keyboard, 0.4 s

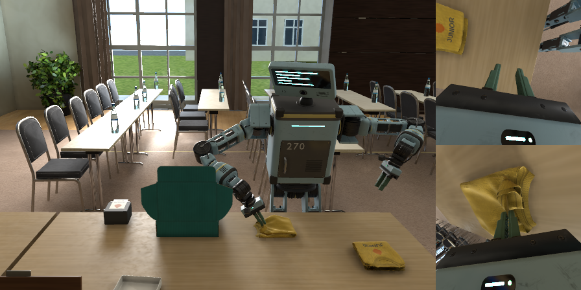R 226 897 1668, 53 85 1, -85 53 -1, 4. L 797 719 1710, -42 91 1, -1 -1 100, 33. Base. Camera 941, 0 29 96, 100 -1 0

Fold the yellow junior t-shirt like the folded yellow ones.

R> a1 f3 x4
